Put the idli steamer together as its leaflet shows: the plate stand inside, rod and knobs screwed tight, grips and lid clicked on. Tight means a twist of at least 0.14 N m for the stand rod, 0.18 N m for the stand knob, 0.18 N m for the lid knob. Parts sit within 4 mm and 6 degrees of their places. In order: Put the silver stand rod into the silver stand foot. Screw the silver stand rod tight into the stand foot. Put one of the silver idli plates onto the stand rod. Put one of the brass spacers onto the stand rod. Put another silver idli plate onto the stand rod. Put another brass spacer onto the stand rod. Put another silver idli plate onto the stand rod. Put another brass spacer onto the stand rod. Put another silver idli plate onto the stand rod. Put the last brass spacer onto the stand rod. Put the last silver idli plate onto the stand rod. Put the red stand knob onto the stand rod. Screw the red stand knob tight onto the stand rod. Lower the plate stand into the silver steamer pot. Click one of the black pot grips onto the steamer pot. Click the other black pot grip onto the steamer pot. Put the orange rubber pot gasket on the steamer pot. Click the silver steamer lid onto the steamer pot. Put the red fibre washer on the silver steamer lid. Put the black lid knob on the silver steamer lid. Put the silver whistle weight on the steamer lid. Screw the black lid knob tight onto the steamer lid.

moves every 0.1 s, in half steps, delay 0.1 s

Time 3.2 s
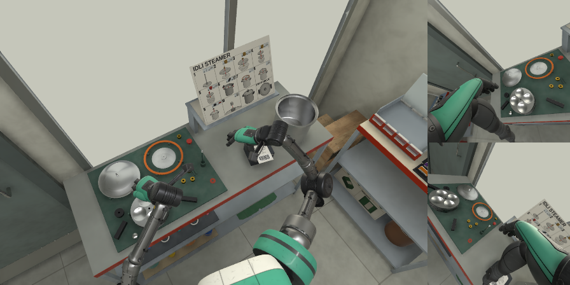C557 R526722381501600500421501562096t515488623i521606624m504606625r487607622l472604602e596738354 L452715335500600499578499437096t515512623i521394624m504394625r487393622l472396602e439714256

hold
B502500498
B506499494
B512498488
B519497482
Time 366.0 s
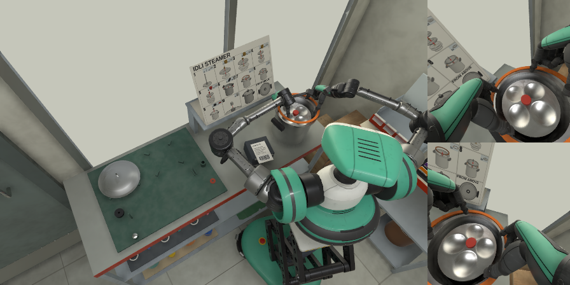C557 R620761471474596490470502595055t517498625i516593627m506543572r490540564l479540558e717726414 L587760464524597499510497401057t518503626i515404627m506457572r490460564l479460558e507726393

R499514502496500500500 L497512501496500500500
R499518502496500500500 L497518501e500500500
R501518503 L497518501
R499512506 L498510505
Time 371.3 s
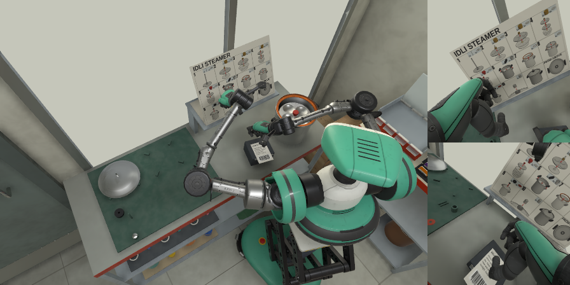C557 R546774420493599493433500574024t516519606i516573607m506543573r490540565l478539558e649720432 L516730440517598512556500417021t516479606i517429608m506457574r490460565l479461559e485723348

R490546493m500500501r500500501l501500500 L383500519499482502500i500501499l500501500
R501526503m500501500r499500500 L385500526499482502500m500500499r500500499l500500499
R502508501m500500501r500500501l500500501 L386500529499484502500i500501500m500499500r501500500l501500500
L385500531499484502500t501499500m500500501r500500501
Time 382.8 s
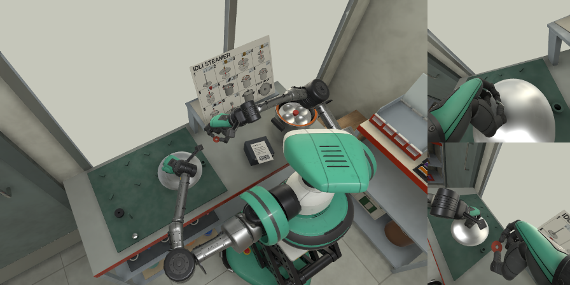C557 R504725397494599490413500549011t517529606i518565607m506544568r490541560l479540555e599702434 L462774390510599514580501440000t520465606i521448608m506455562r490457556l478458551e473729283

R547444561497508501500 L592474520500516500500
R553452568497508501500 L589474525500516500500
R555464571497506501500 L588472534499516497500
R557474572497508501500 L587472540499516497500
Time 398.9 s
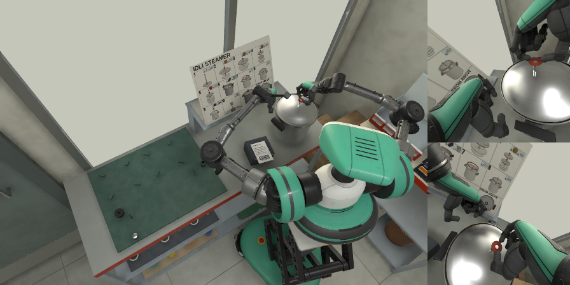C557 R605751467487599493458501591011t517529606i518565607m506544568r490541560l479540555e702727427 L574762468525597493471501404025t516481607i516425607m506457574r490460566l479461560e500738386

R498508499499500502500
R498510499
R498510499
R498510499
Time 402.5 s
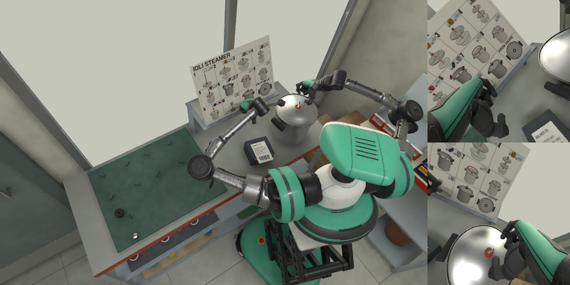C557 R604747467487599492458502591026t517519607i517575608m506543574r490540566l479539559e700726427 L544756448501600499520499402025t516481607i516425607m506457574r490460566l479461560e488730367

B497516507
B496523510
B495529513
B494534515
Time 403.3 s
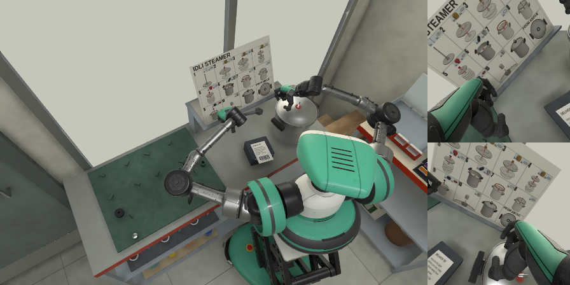C557 R575747457487599491452502588026t517519607i517575608m506543574r490540566l479539560e673726424 L516756434501600499527499404025t516481607i516425607m506457574r490460566l479461560e465730349

B489555524
B489557525
B488558526
B488558526
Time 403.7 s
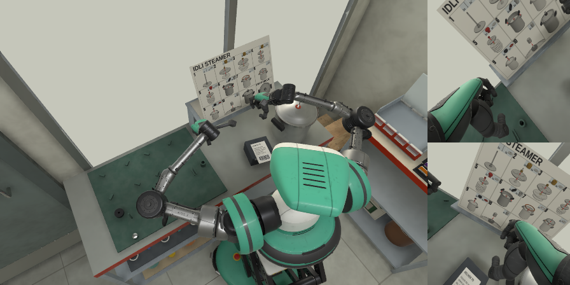C557 R541747442488599490445502584026t517519607i517575608m506543574r490540566l479539560e638726416 L484756415501600499535499406025t516481607i516425607m506457574r490460566l479461560e438730323

B489557526
B489556526
B489554525
B490552523
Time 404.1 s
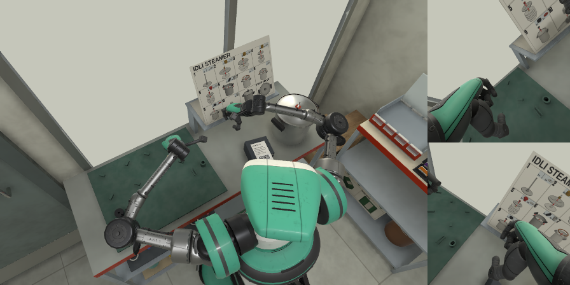C557 R510747426489599489439502579026t517519607i517575608m506543574r490540566l479539560e610726408 L456756394501600499542499409025t516481607i516425607m506457574r490460566l479461560e418730300

B491548521
B492544519
B493539518
B494534515
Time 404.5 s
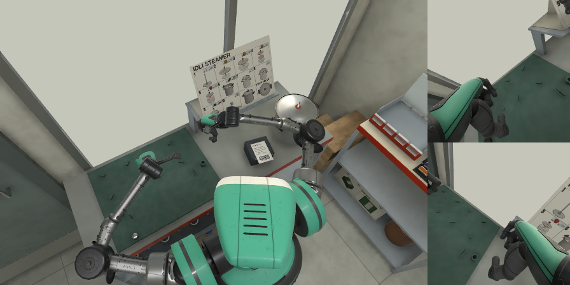C557 R486747411490599488434502575026t517519607i517575608m506543574r490540566l479539560e588726400 L434756376501600500547499412025t516481607i516425607m506457574r490460566l479461560e402730281

B494528512
B496522510
B497515507
B499508504
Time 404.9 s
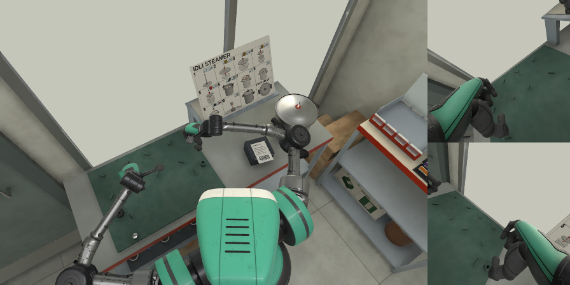C557 R473747402490599488432502573026t517519607i517575608m506543574r490540566l479539560e577726395 L422756365501600500551499414025t516481607i516425607m506457574r490460566l479461560e395730271

hold
hold
hold
hold
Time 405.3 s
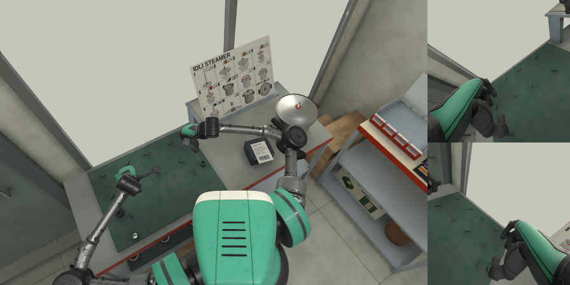C557 R472747402490599488431502573026t517519607i517575608m506543574r490540566l479539560e576726395 L422756365501600500551499414025t516481607i516425607m506457574r490460566l479461560e395730270

hold
Li500499502
Lt501503507i500494510m499499510
Lt502513515i501482516m498488532
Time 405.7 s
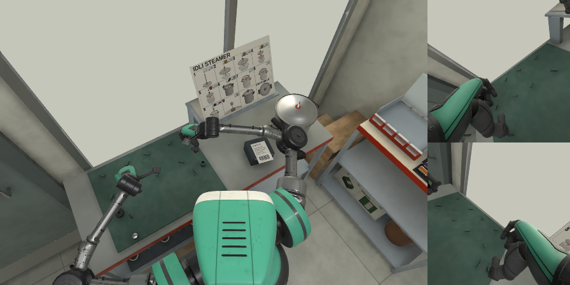C557 R472747401490599488431502573026t517519607i517575608m506543574r490540566l479539560e576726395 L421756364501600500551499414025t516481607i516425608m506457574r490460566l479461560e395730270

Lt500524516i503475513m499460547
Lt500526509i506479506m500447538
Li506491502m502457518
Lt498508499i505496500m502474502
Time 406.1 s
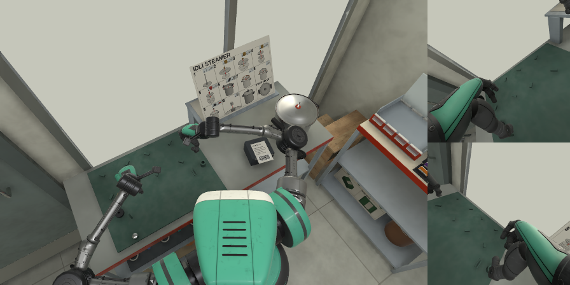C557 R472747401490599488431502573026t517519607i517575608m506543574r490540566l479539560e576726395 L421756364501600500551499414079t517504624i519398625m505421623r490460566l479461560e395730270

Lm501487499
hold
L498502499t499498501i500504501m500503500
L488516492t500492501i500511501m500511500
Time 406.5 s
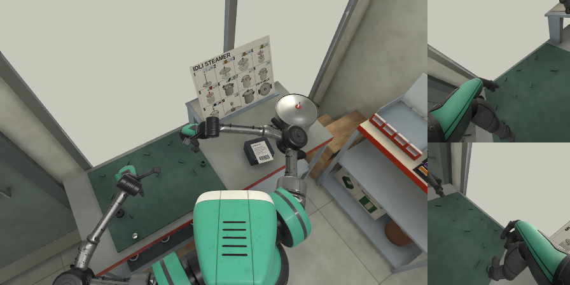C557 R472747402490599488431502573026t517519607i517575608m506543574r490540566l479539560e576726395 L422756365501600500551499414096t515512623i524394624m506394625r490460566l479461560e395730270

L474534486t500487501i500514501m500512500
L457556478t500487501i500511500m500511500
L444572472500502500500i500511500m500512500
L437580469i500504500m500505500
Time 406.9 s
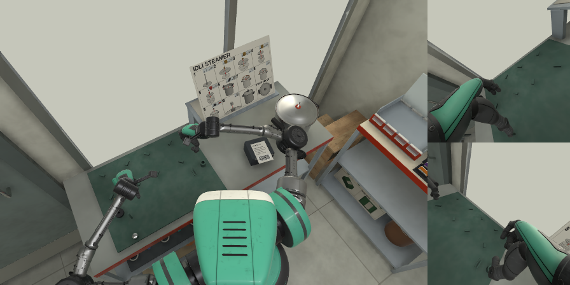C557 R472747402490599488431502573026t517519607i517575608m506543574r490540566l479539560e576726395 L416763362501600500551499414077t515500626i524409626m506407625r490460566l479461560e395732264

L435584468t500497498i500504500m500505500
L435584468t500499500i500500499m500501500
L438584467t500491500i499507500m500508499r500500499l500500499
L443578470501502503500t500499500i500502500m500502500r500500501l501500500
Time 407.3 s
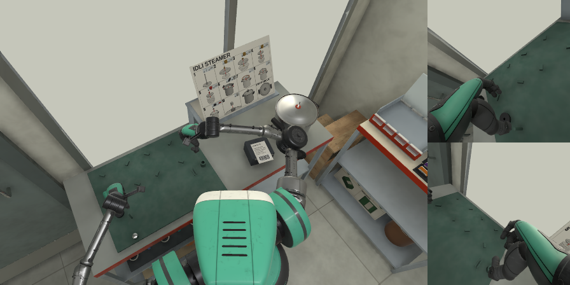C557 R472747401490599488431502573026t517519607i517575608m506543574r490540566l479539560e576726395 L401783355501600499550499413064t515495625i524415625m506415625r490460566l479461560e397736248

L450572475t500498499
L467556485t500499499r500500501
L487540494t500498500i500499500
L496520498
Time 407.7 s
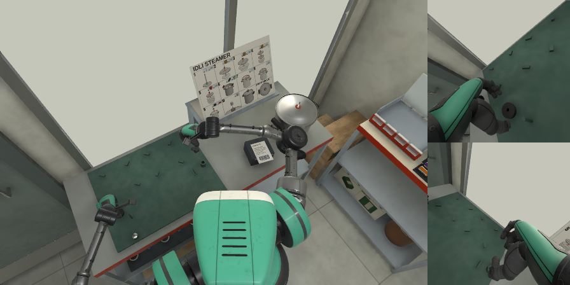C557 R472747401490599488431502573026t517519607i517575608m506543574r490540566l479539560e576726395 L392797350501600500549499413058t515490624i524417625m506417625r490460566l479461560e398737244

hold
hold
hold
hold
L503516499
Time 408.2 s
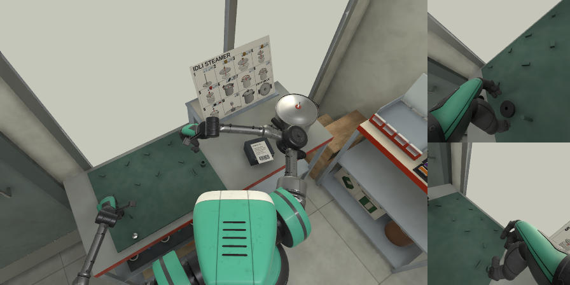C557 R472747401490599488431502573026t517519607i517575608m506543574r490540566l479539560e576726395 L392799350500600500549500413057t515490625i524417625m506417626r490460566l479461560e398737244

L503534499501500498500
L501540498
L500534500
L500520500
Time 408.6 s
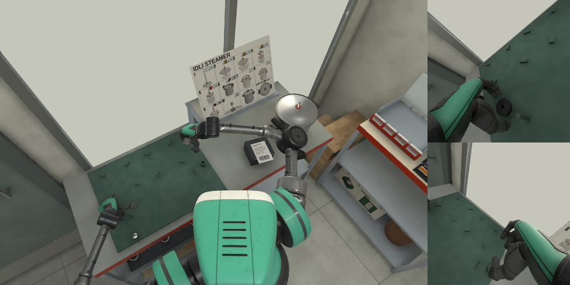C557 R472747401490599488431502573026t517519607i517575608m506543574r490540566l479539560e576726395 L392804350501600500549499413057t515490625i524417625m506417626r490460566l479461560e398738245

hold
hold
hold
hold
R486512483500494500500t500503500i500497500 Lt500498500i500503500m500503500
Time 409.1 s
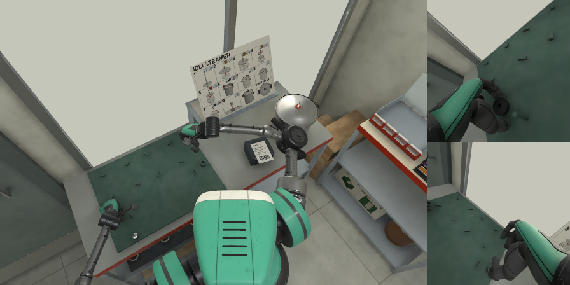C557 R472747401490599488431502573026t517519607i517575608m506543574r490540566l479539560e576726395 L392807350501600500549500413057t515490625i524417625m506417626r490460566l479461560e398739245

R470526460503488499500t500502500i500498500 Lt500492500i500508500m500509500
R453540439505482498500t500504499i500496499m500500497r500501498l500501498 Lt500488500i500512500m500512500
R442548425505478498500t500499500i500499500m500501500r500501500l500501500 Lt500489500i500510500m500505500
R435556415505474498500t499501500i500498500m500500499 Lt500496500m500505500
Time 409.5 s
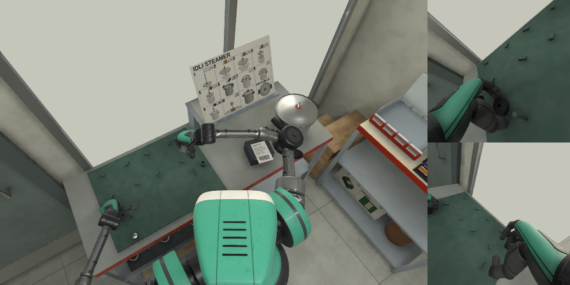C557 R467752394492599489426501567022t517521606i517573607m506543574r490540565l479539559e571728396 L392807350501600500549500413043t515483625i524425626m506425626r490460566l479461560e398739245

R433556415504474500500t500499500i500500501m500500502l500499501e434514501 L500500500t500500499i500501499m500502499
R433558415504474500500t500501500i500499500m500500501e431514497 Lt500495499i500503499m500504499r500500498l500499499
R436556414504474500500i500501500m500500501e426518493 Lt501489498i499504499m500504498r500500497l500500497
R436558414505472498500e422522488 L500496500t501488498m500504499r500500497
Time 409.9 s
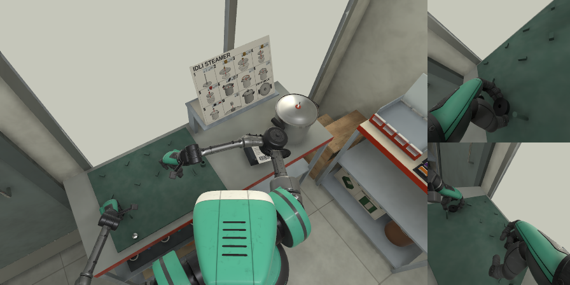C557 R451766374495600491413500549021t516521606i517571608m506544574r490541566l478539560e553732396 L392807350501600500549500413037t515480624i524429625m506428625r490460565l479461559e398739245

R433558415507472499500e420520483 L500492500t501488498i499506499m500506499r500500497l501500497
R433558415506474501500e420522477 L500486500r500500497
R434556413504474500500e421522471 L500478500r500500497l501500498
R434556413504474500500e420522463 L499458502r500500497l500500498
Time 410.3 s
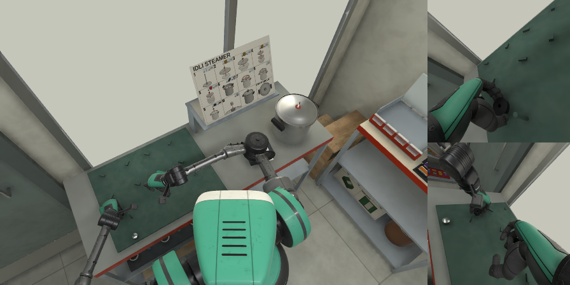C557 R439777358498600495406500533021t516522606i517572608m506544574r490541566l478539559e540735393 L392806350501600500549499413035t515479624i523429625m506429626r490460562l480461556e398739245

R435556415504474500500 L492440507502502496500
R435556415506474501500 L475424521504506491500r500499497l500500498
R435556415506474501500 L456416533507508485500
R435556420504476500500 L451416539509508484500
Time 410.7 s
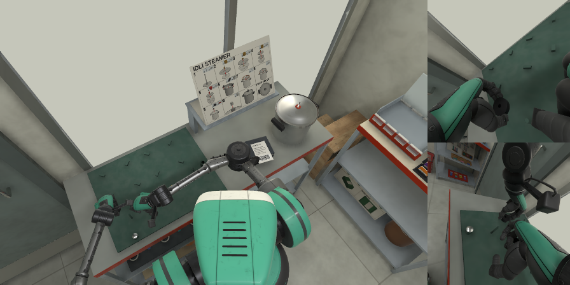C557 R425789339500600498401500514021t516522606i517572608m506544574r490541566l478539559e522740384 L390794352504600502548499412035t515479624i524429625m506429626r491460559l479461553e398736245

R444554430504478500500 L454424538509508484500r499499499l500499499e491488529
R464546453504484502500e467540456 L465442528508506488500e492490527
R483538479 L476460518505504494500
R495522496499498502500 L491482509t500489498r500499499l500499499
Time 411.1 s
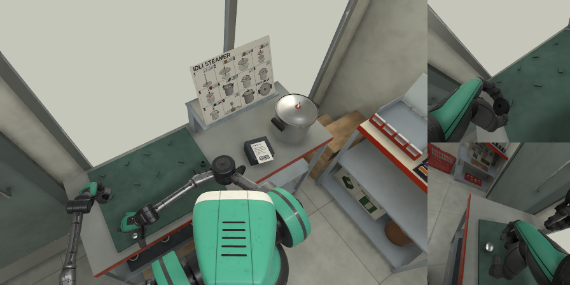C557 R414801324501600501400501497021t516522606i517572608m506544574r490541566l478539559e510749371 L380778360516598507542500409035t515479624i524429625m506429626r490459557l479460552e396735251

hold
hold
Lr500498499l500499500
hold
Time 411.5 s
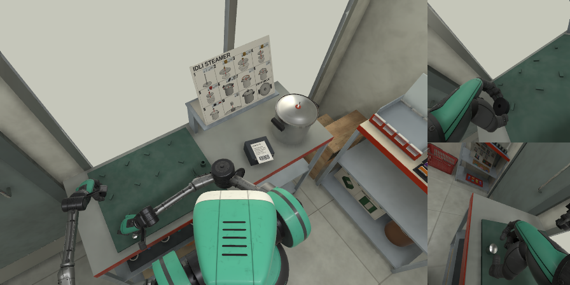C557 R413803324500600501400500497021t516522606i517572608m506544574r490541566l478539559e510749371 L379776361516598508542500409035t515479624i524429625m506429626r490457556l478458551e396735252

hold
R503518499e504524495
R503536499500502500500e509542491
R502542501e507538490
R500534500
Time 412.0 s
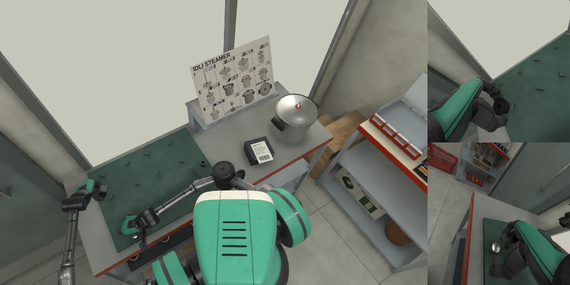C557 R413807324500600501400500498021t516522606i517572608m506544574r490541566l478539559e511756369 L379776361516598508542500409035t515479624i524429625m506429626r490457556l478458551e396735252

R500520500
hold
hold
hold
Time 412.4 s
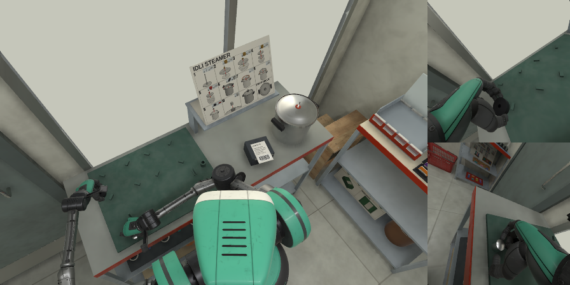C557 R413811324500600501400500498021t516522606i517572608m506544574r490541566l478539559e511757369 L379776361516598508542500409035t515479624i524429625m506429626r490457556l478458551e396735252

Rt501505500i501495500 L513494501498488499500
R500498500499498502500 L526490505496474500500
Ri501495500 L544484509493458501500
R502500501500500500500i500495500 L556480512492446503500
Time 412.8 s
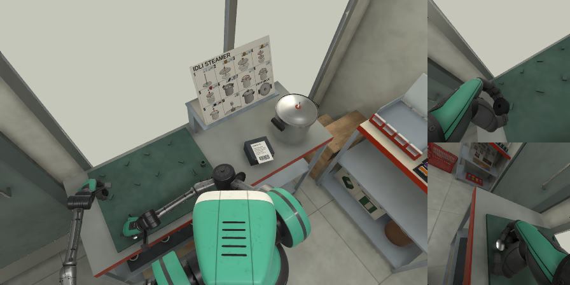C557 R413811324499600501400500497014t517526606i518567608m506544574r490541566l478539559e511757369 L384775362515599507557497418035t515479624i524429625m506429626r490457556l478458551e396734253

Rt500501500i500495500 L560478514493440506500
Rt500502500i500495500 L560478514491438505500
Rt500503500i500495500 L561476515492438503500t502489498
R500498500t500504500i500495500 L563476516492438503500e502490597
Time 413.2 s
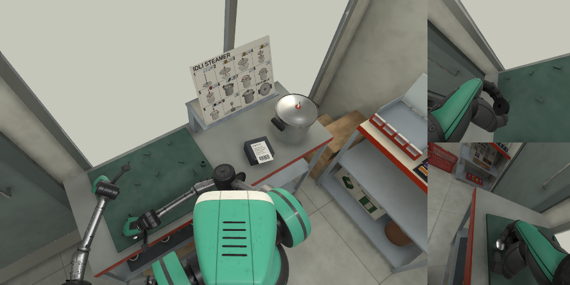C557 R413811324500600501400500497010t517528607i518562608m506544574r490541566l478539559e511757369 L395771364509599507584496446035t515479624i524429625m507429626r490457556l478458551e395735262

Rt500501500i500499500 L563476516489438504500e508486607
Rt500501499i500498499m500500499 L563478516489438504500e517478611
R500496500t501504497i501496497m500500497r500500497l501501498 L563480516490438502500e526458606
R500492500i501495497 L563478516490438502500e536416595
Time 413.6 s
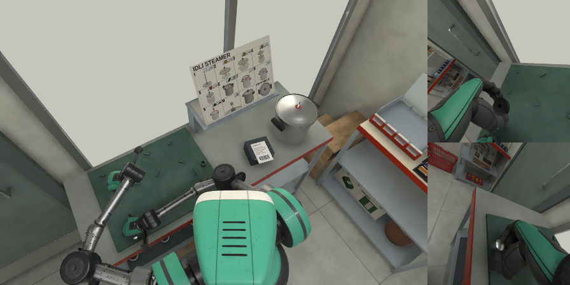C557 R413811324500600501400500498007t517530607i518561608m506544574r490541565l478539559e511757369 L408766368504600505599497489035t516479624i524429625m506429626r490457556l478458551e396732283

R501486498t501505498i501494498m500500497r500500497l501501497 L560478514490442502500e546392583
R503478499500502500500t500504499m500500497r500500497e499496502 L552478511490448502500e554394569
R507458503500504500500t500504500i500497500m500500497l500500498e504484511 L539482507493460501500e546424548
R517442510497508501500i500498500m500500497r500500497l500500498e510476522 L524488505496474500500e532456530
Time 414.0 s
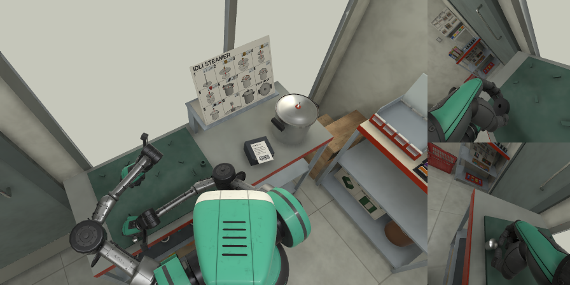C557 R414806324500600501400500499000t518536604i519554606m506543569r490541561l479540556e511755370 L420762370500600499595500532035t516479624i524429625m506429626r490457556l478458551e408709302

R540432527495518502500t500503500i500497500m500500497l500500498 L510494502498486499500e518478515
R564432542490528502500t500499502i500501502m500500506r500500506l500499505 Lt500491498i500504499e505496504
R577430553488534503500t499503502i500498502 L502500501500500500500t500492499i500503500m499504499
R579428554488534503500r500500505
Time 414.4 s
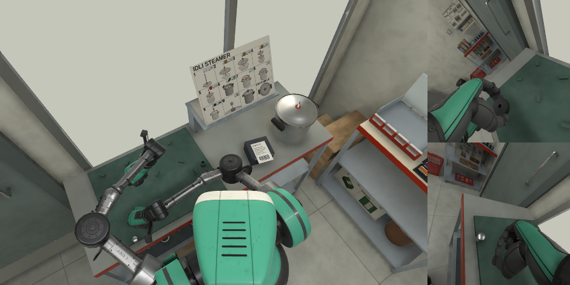C557 R423793330497600496401498514000t518537605i519553607m507543570r490540563l479539557e518752378 L421761370500600498592500538035t516480624i524429625m506429626r490457556l478458551e410707304

R579428554488534503500t500504500
R579430554488534503500t500502500i500499500 L499498497
R582430553488536503500t501502498i501497498l500500499
R580430552486534502500t501505497i501494496m500500497r500500497l501500497e569480532
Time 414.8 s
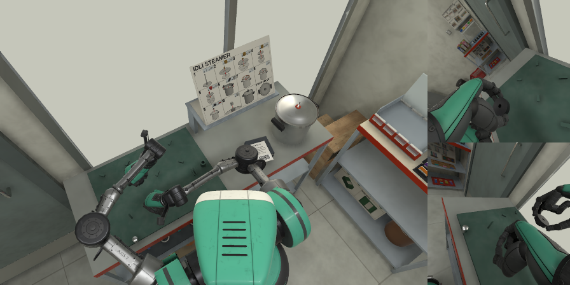C557 R442776343490599487409496542000t517540606i519552608m506543574r490540566l478539560e537750390 L421761370500600498593500538035t516480624i524429626m506429626r490457556l478458551e410707304

R576434550488532501500t501506497i501493496
R567440546488530501500t501506497m500500497r500500497l501501497
R550454534491522500500m500500497r500500497l501501497
R534470522496514500500m500500497r500500497
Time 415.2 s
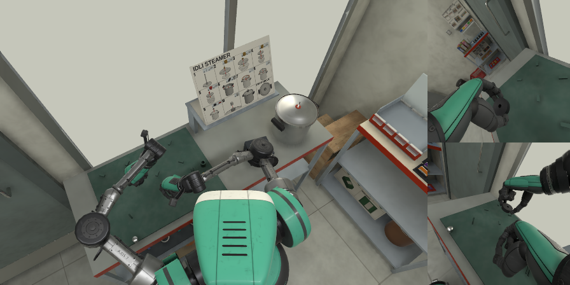C557 R456764352484597482420499560000t518540606i519550607m507544570r490540562l479540556e550747394 L422761370500600498593500538035t516480624i524429626m506429626r490457556l478458551e410707304

R516484509m500500497r500500497l500500498 L500500500
R505496504499502497500m500500497r500500497l500500498
Rm500500497l500500498
Rm500500497r500501498l500501498
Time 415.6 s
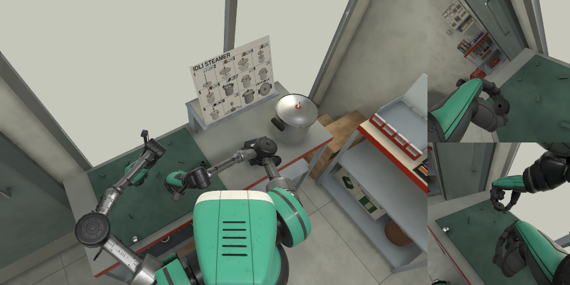C557 R458762354484597481422500563000t518540606i519550607m507544566r490540559l479540553e551746394 L422761370500600498593500538035t516480624i524429626m506429626r490457556l478458551e410707304

R499496497i501495497 Lt499492498m501504498r500501501
R489486491502496501500t500500499i500501499m500500501r500500501l500500501
R475480482504490500500t499490501i498513501m500500505r500499504l501499504
R450512464508478497500t499485500i497520501m500498506l501498505
